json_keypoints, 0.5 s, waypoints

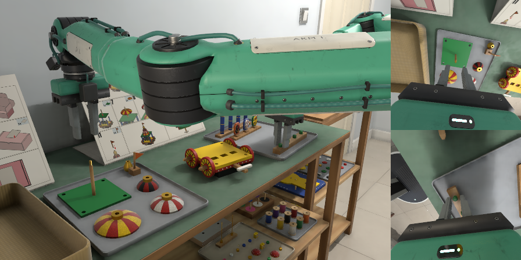R 522 -165 34, 0 0 -100, 95 -30 0, 22. L 770 357 169, 0 0 -100, -19 -98 0, 30. Base. Camera 129 815 436, 56 -76 -33, -81 -59 0
{"right": {"points": [521.8, -165.3, 154.1, 501.7, -158.6, 34.2, 541.5, -171.3, 34.1]}, "left": {"points": [770.7, 356.8, 289.0, 765.4, 332.6, 169.0, 774.9, 381.7, 169.1]}, "base": [0.0, 0.0, 0.000]}

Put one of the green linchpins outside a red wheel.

{"right": {"points": [521.5, -165.2, 154.3, 511.9, -161.8, 34.3, 531.0, -167.9, 34.3]}, "left": {"points": [770.4, 357.0, 289.2, 765.1, 332.8, 169.1, 774.7, 381.9, 169.2]}, "base": [-0.1, -0.1, 0.000]}
